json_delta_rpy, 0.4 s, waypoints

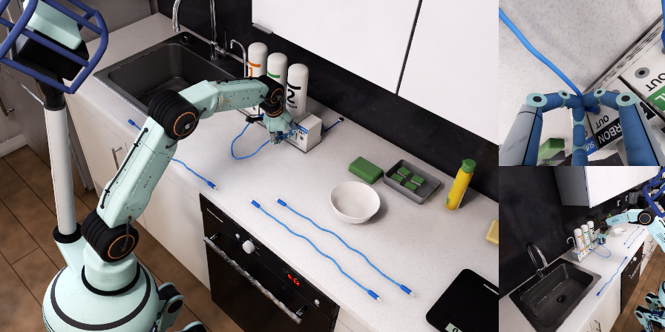R 621 74 964, 32 5 -95, 89 33 32, 1, tips 0 -8 132, 9 3 134, -6 -2 131. Base. Camera -201 -886 2080, 41 58 -71, 81 -58 0

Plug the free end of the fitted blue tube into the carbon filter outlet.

{"arm": {"position": {"x": 4.5, "y": 0.4, "z": -0.9}, "rotation": {"roll": 0.0, "pitch": -0.1, "yaw": 0.0}, "thumb": {"thumb_x": 0.0, "thumb_y": 11.4, "thumb_z": -8.0}, "index": {"index_x": -18.0, "index_y": -8.1, "index_z": -15.2}, "middle": {"middle_x": 15.8, "middle_y": -3.3, "middle_z": -13.1}}, "base": {"forward": 0.1, "left": 0.0, "turn_left": 0.0}}
